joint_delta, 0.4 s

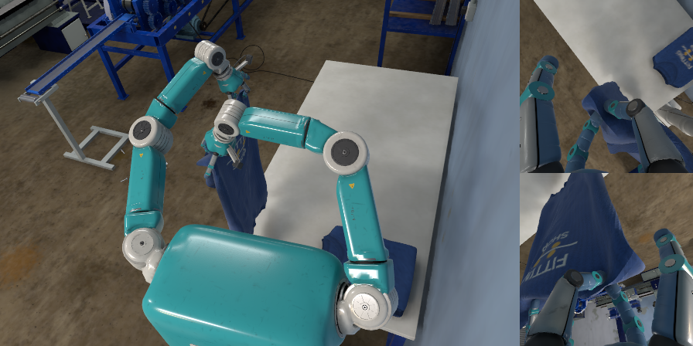R joints 130 16 -80 73 -61 61 172, 365 209 647, 21 48 -85, -15 88 46, 2, tips 0 -8 121, 75 0 122, 0 6 120, -75 0 122. L joints 103 45 -64 51 -84 91 -59, 632 213 650, 34 -21 -92, -4 -98 21, 2, tips 0 5 121, 76 0 122, 0 -10 121, -85 0 118. Torso joints 672. Base. Camera -340 -234 1425, 62 27 -74, 29 -95 -11

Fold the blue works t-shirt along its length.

R603489339492685368502498t500514491i501500500m500482488r500500500 L501469506465510502417498t500486491i500500500m500519488r500500500 B500500500
